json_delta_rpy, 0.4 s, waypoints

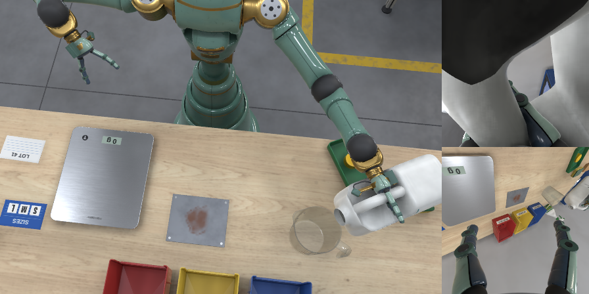R 309 -239 1201, 45 54 -71, -23 84 50, 83, tips 0 -50 96, 0 49 97. L 591 480 1194, 91 42 3, -7 20 -98, 0, tips 0 -16 94, 0 -19 104. Camera 790 113 2046, -35 -4 -94, -11 99 0

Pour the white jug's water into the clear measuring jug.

{"right": {"position": {"x": 0.0, "y": -0.5, "z": -0.1}, "rotation": {"roll": -0.6, "pitch": 0.4, "yaw": -0.1}}, "left": {"position": {"x": 7.2, "y": -8.2, "z": 3.0}, "rotation": {"roll": 6.5, "pitch": 3.5, "yaw": -1.1}, "thumb": {"thumb_x": 0.0, "thumb_y": -25.4, "thumb_z": -27.8}, "index": {"index_x": 0.0, "index_y": 42.0, "index_z": -17.4}}}
